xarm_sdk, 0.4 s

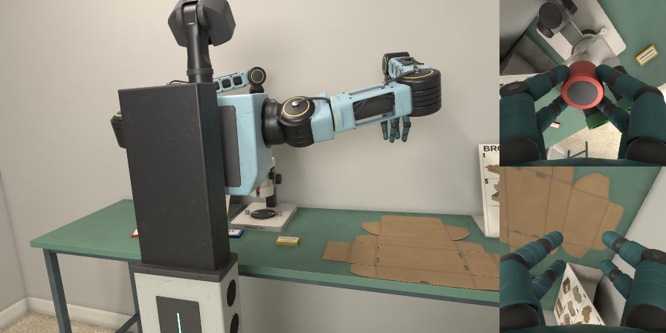R 440 -466 1099, 0 0 -100, 96 27 0, 40, tips 19 -28 131, 19 28 131, -19 28 131, -19 -28 131. L 497 -2 1101, 1 0 -100, -68 -73 -1, 25, tips 19 21 130, 19 -21 131, -19 -21 130, -19 21 130. Base. Camera -748 -400 1262, 92 33 -20, 32 -94 -7
right.set_servo_cartesian([440.3, -465.9, 1099.1, 179.9, 0.0, 105.6])
right.set_gripper_position(302)
right.move_thumb(18.7, -28.0, 131.4)
right.move_index(18.6, 27.9, 131.1)
right.move_middle(-18.6, 28.2, 131.2)
right.move_ring(-18.6, -28.3, 131.1)
left.set_servo_cartesian([497.4, -2.2, 1100.7, -179.4, -0.3, -42.8])
left.set_gripper_position(193)
left.move_thumb(19.3, 20.5, 130.3)
left.move_index(18.6, -21.1, 130.5)
left.move_middle(-18.6, -21.4, 130.3)
left.move_ring(-18.6, 20.6, 130.4)
base.move(0.0, 0.0, 0.0)

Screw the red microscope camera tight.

right.set_servo_cartesian([440.3, -466.1, 1098.8, 179.9, 0.0, 105.6])
right.set_gripper_position(304)
right.move_index(18.6, 27.7, 130.8)
right.move_middle(-18.6, 28.0, 131.6)
right.move_ring(-18.6, -28.1, 131.1)
left.set_servo_cartesian([497.9, -1.8, 1101.0, -179.3, 0.0, -96.7])
left.set_gripper_position(79)
left.move_thumb(18.9, 7.8, 126.2)
left.move_index(18.6, -0.2, 122.6)
left.move_middle(-18.6, -0.6, 122.3)
left.move_ring(-18.6, -0.3, 122.4)
base.move(-0.1, 0.0, 0.0)
